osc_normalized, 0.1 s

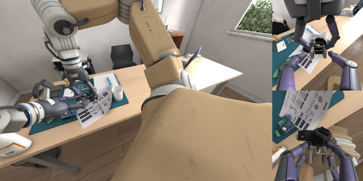R 387 -271 225, -2 9 -100, -99 -17 0, 45, tips 0 -30 146, 0 31 146. L 381 -233 241, 14 -81 -58, -99 -16 -1, 59, tips 0 38 146, 0 -38 146. Camera 63 -80 530, 27 -69 -67, -93 -36 0

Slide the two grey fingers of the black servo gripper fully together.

[0.000, 0.000, 0.000, 0.000, 0.000, 0.000, 0.52, 0.000, 0.000, 0.000, 0.000, 0.000, 0.000, 0.000, -0.003, -0.001, 0.000, 0.000, 0.000, 0.19, 0.000, 0.000, 0.000, 0.000, 0.007, 0.000]
